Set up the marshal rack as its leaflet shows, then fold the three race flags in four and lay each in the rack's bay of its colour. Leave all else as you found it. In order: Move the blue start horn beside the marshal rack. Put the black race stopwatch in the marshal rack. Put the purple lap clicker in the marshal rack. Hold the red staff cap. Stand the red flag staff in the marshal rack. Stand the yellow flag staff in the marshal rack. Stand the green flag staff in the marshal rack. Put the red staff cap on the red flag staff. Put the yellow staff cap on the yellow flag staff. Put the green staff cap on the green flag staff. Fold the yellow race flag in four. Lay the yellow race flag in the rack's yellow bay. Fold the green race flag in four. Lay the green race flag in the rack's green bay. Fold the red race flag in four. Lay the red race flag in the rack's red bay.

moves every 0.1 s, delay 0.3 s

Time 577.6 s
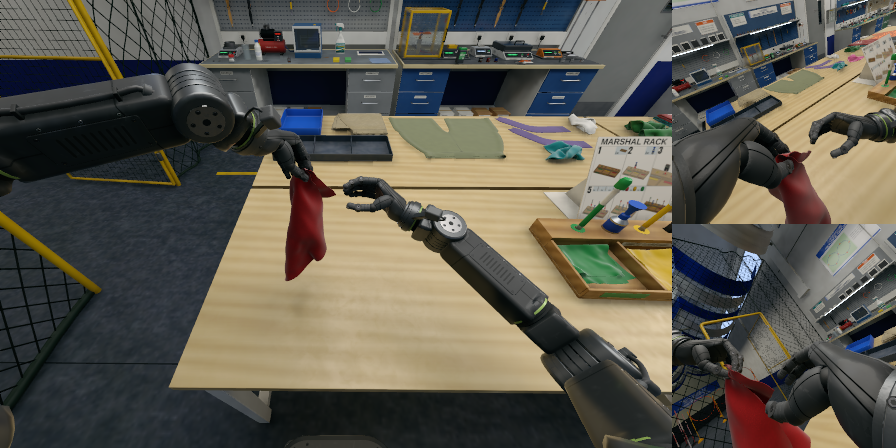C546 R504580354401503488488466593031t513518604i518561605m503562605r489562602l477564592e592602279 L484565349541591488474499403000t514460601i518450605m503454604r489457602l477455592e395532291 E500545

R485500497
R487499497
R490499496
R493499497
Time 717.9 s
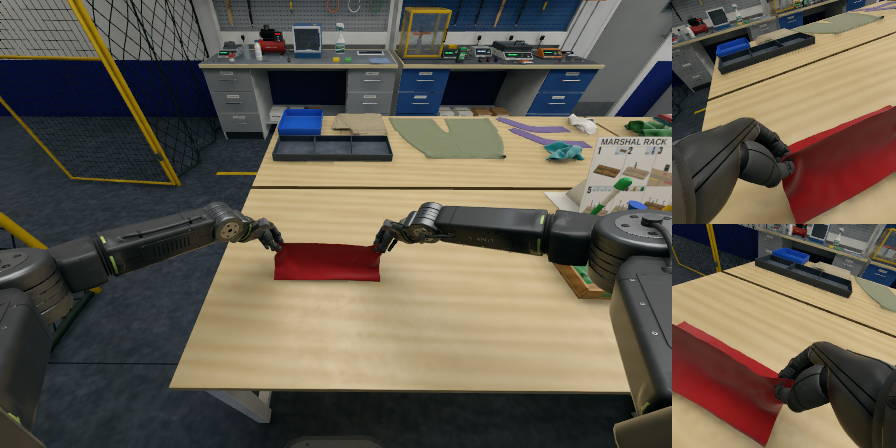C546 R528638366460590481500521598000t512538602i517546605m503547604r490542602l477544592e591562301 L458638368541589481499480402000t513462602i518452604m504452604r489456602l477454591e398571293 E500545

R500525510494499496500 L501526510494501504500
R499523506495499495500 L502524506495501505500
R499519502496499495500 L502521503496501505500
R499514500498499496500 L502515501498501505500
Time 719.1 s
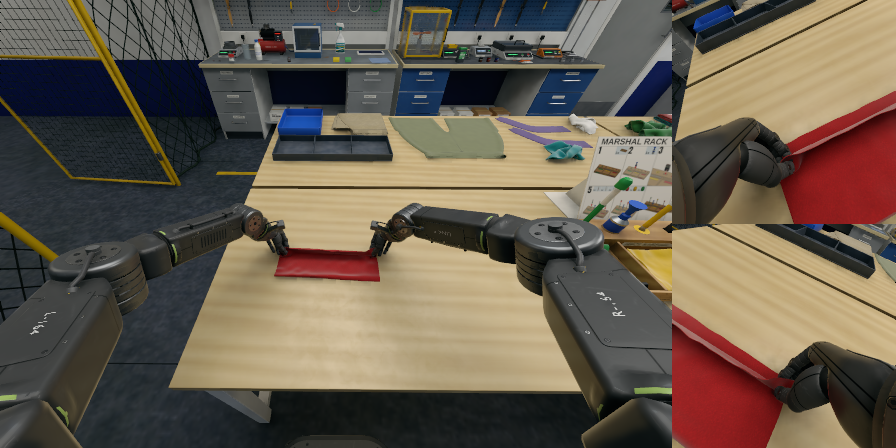C546 R527652372469590471500531595000t512538602i517546605m503547604r490542602l477544592e578571306 L458652374531591471500469405000t513462602i518452604m504452604r489456602l477454591e413578301 E500545

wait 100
R500500500498500500500 L500499500498500500500
R500500502496500500500 L500499502496500500500
R500500504494500499500 L499499505493500500500
R501500505492500499500 L499498507491500501500
R501499505491501499500 L499498508490500501500
R501499504490500500500 L499498506490500501500
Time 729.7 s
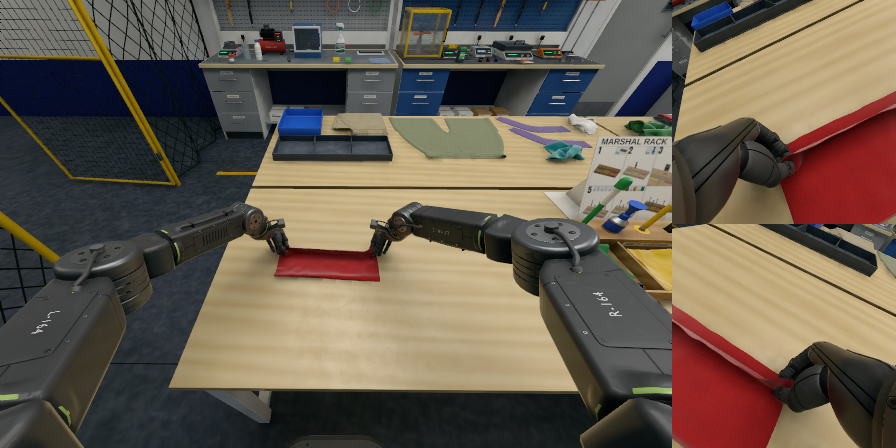C546 R527652373469589468500534594000t512538602i517546605m503547604r490542602l477544592e576572306 L458652375531589468500466406000t513462602i518452604m504452604r489456602l477454591e415579302 E500545

R501499503492500500500 L499498505491500500500
R501499502494500500500 L500498503493500500500
R501498501496500500500
Li499505499
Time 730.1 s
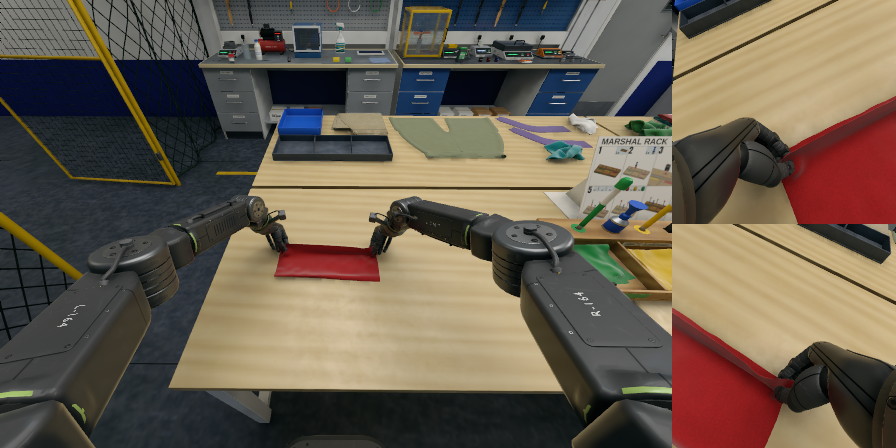C546 R528652374469586459500544590000t512538602i517546605m503547604r490542602l477544592e569575307 L458652377530585458500456410000t513462602i518452604m504452604r489456602l477454591e425579305 E500545

hold
hold
R500499498 Lr500501500l500501500
Li500506498
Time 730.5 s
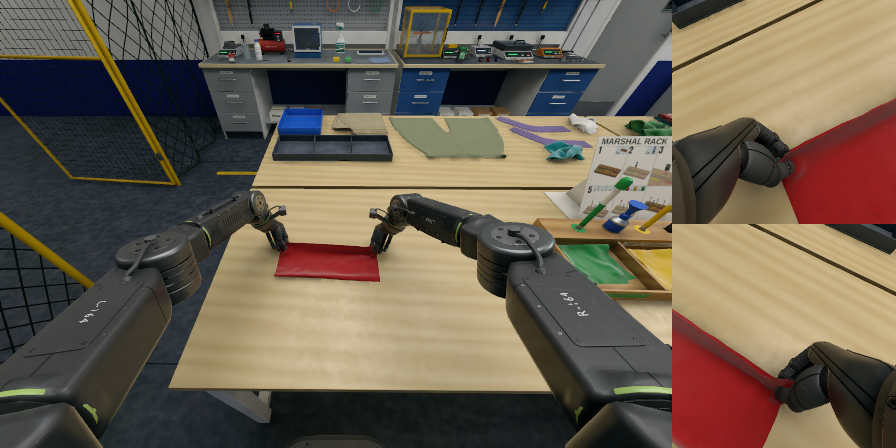C546 R528652375469584455500547588000t512538602i517546605m503547604r490542602l477544592e565576308 L458652378530584455500452412000t513462603i518452605m504452604r489456602l477454591e431579306 E500545

hold
Lt500494498
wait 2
Lm500502500
hold
R500498497 L500498496t500493497
hold
Ll500501500
hold
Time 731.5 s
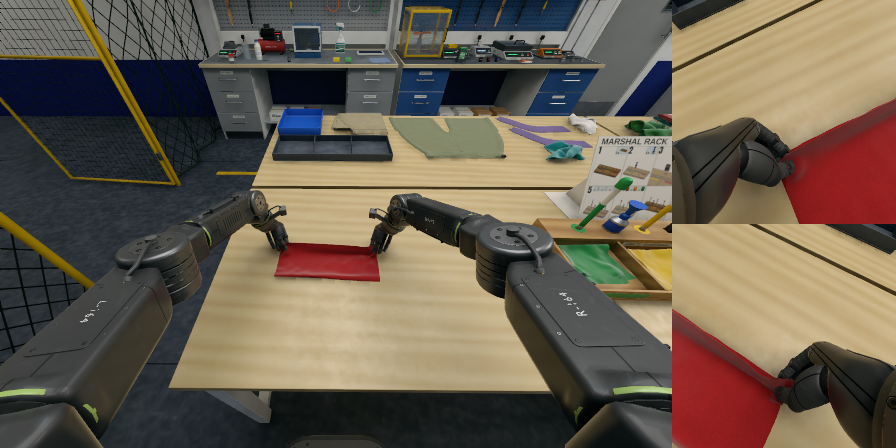C546 R528652375469584455500547588000t512538602i517546605m503547604r490542602l477544592e565576308 L458652378530584455500453412000t514462603i518452605m504453605r489457602l477455591e431579306 E500545

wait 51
R500499499 L500498499501500500500
R500499500 L500498500
R500500502 L500498501502500500500
R500500503 L500498501502500499500
